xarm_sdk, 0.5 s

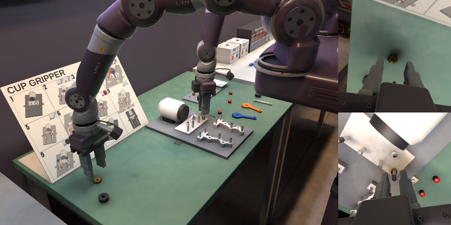R 373 11 61, 1 1 -100, 76 -64 0, 20. L 452 466 49, 0 0 -100, 10 -99 0, 39. Base. Camera -127 858 571, 54 -69 -47, -79 -61 -2
right.set_servo_cartesian([373.1, 10.9, 61.0, 179.9, -0.7, 49.9])
right.set_gripper_position(182)
left.set_servo_cartesian([451.8, 466.1, 48.7, 179.8, 0.3, 6.0])
left.set_gripper_position(351)
base.move(0.0, 0.0, 0.0)

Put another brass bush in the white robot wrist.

right.set_servo_cartesian([427.9, -44.9, 94.6, 179.7, -0.3, 62.9])
left.set_servo_cartesian([451.9, 465.9, 48.8, 179.8, 0.3, 6.0])
base.move(0.0, -0.1, 0.0)
